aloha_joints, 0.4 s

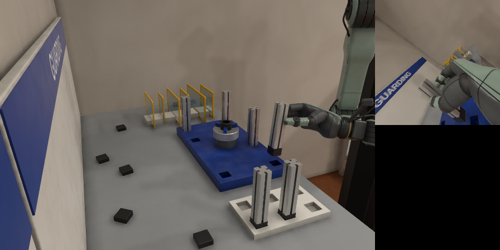R joints -63 -12 124 -96 -93 157, 444 150 184, 99 9 5, 9 -99 6, 24, tips 20 34 148, 27 78 150, 5 77 150, -16 76 145. Torso joints 597. Base. Camera 900 873 532, -20 -89 -41, -97 23 -4
[-1.104, -0.216, 2.165, -1.673, -1.628, 2.740, 0.21, 0.020, 0.034, 0.148, 0.027, 0.078, 0.150, 0.005, 0.077, 0.150, -0.016, 0.076, 0.145, 0.597, 0.000, 0.000, 0.000]

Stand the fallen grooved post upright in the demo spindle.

[-1.104, -0.210, 2.182, -1.674, -1.627, 2.718, 0.08, 0.022, 0.056, 0.141, 0.027, 0.064, 0.146, 0.005, 0.070, 0.147, -0.016, 0.073, 0.145, 0.572, 0.000, 0.000, 0.000]
